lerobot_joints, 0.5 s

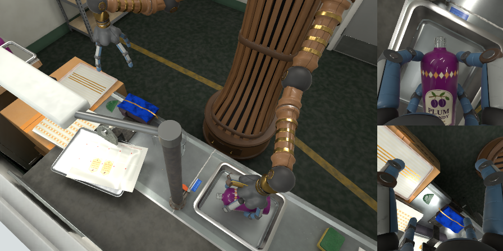R joints 72 37 -54 96 32 -116 -99, 584 -592 999, 0 0 -100, 0 100 0, 195, tips 0 -110 179, 109 0 179, 0 109 179, -109 0 179. L joints -1 40 21 54 5 -89 54, 839 278 866, 13 -29 -95, -35 -91 23, 106, tips 0 61 178, 61 -1 179, 2 -65 179, -63 1 178. Torso joints 503. Camera 1185 262 1850, -45 -29 -84, -55 83 1
{"right_j1.pos": 72.2, "right_j2.pos": 36.9, "right_j3.pos": -53.5, "right_j4.pos": 95.7, "right_j5.pos": 32.4, "right_j6.pos": -115.6, "right_j7.pos": -99.4, "right_grip.pos": 100, "right_thumb_x.pos": 0.0, "right_thumb_y.pos": -109.6, "right_thumb_z.pos": 178.9, "right_index_x.pos": 109.4, "right_index_y.pos": -0.1, "right_index_z.pos": 179.0, "right_middle_x.pos": 0.0, "right_middle_y.pos": 109.4, "right_middle_z.pos": 179.0, "right_ring_x.pos": -109.4, "right_ring_y.pos": -0.1, "right_ring_z.pos": 179.0, "left_j1.pos": -0.5, "left_j2.pos": 40.1, "left_j3.pos": 21.0, "left_j4.pos": 54.0, "left_j5.pos": 4.8, "left_j6.pos": -89.4, "left_j7.pos": 54.2, "left_grip.pos": 54, "left_thumb_x.pos": 0.0, "left_thumb_y.pos": 60.6, "left_thumb_z.pos": 178.0, "left_index_x.pos": 61.5, "left_index_y.pos": -0.9, "left_index_z.pos": 178.5, "left_middle_x.pos": 2.2, "left_middle_y.pos": -65.4, "left_middle_z.pos": 178.6, "left_ring_x.pos": -63.2, "left_ring_y.pos": 0.8, "left_ring_z.pos": 178.5, "t1.pos": 502.6}

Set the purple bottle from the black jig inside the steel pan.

{"right_j1.pos": 72.2, "right_j2.pos": 36.9, "right_j3.pos": -53.5, "right_j4.pos": 95.7, "right_j5.pos": 32.4, "right_j6.pos": -115.6, "right_j7.pos": -99.4, "right_grip.pos": 100, "right_thumb_x.pos": 0.0, "right_thumb_y.pos": -109.6, "right_thumb_z.pos": 178.9, "right_index_x.pos": 109.3, "right_index_y.pos": -0.1, "right_index_z.pos": 179.0, "right_middle_x.pos": 0.0, "right_middle_y.pos": 109.3, "right_middle_z.pos": 179.0, "right_ring_x.pos": -109.3, "right_ring_y.pos": -0.1, "right_ring_z.pos": 179.0, "left_j1.pos": 0.1, "left_j2.pos": 40.6, "left_j3.pos": 20.7, "left_j4.pos": 49.0, "left_j5.pos": 4.4, "left_j6.pos": -84.8, "left_j7.pos": 53.5, "left_grip.pos": 47, "left_thumb_x.pos": 1.0, "left_thumb_y.pos": 42.6, "left_thumb_z.pos": 173.2, "left_index_x.pos": 31.5, "left_index_y.pos": 14.8, "left_index_z.pos": 169.5, "left_middle_x.pos": -14.8, "left_middle_y.pos": -36.4, "left_middle_z.pos": 170.7, "left_ring_x.pos": -33.2, "left_ring_y.pos": -15.3, "left_ring_z.pos": 169.5, "t1.pos": 502.8}
